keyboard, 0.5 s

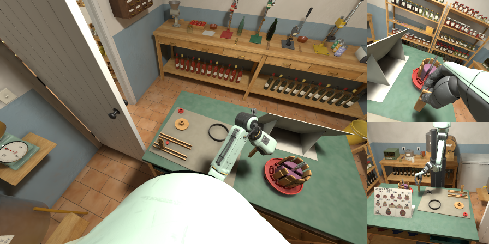R 404 687 347, 15 96 22, 83 0 -56, 3, tips 20 46 149, 32 67 150, 9 69 149, -14 51 67. Base. Camera 895, 0 80 59, 100 0 0

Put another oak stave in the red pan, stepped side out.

> d122 f5 s38 e24 x3
